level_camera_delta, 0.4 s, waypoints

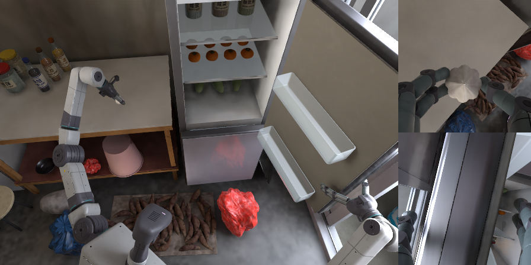R 550 911 415, -13 34 93, -93 27 -23, 126, tips 0 -75 146, 12 74 147, -12 74 147. L -425 993 926, 24 94 25, 71 0 -71, 36, tips 0 27 145, 12 -28 147, -12 -25 146. Camera 1167, 0 81 58, 100 0 0

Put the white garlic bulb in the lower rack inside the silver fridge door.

R475498490501487504500t500500500i500500500m500500500 L594477459498522501484t500491498i500511497m500505499
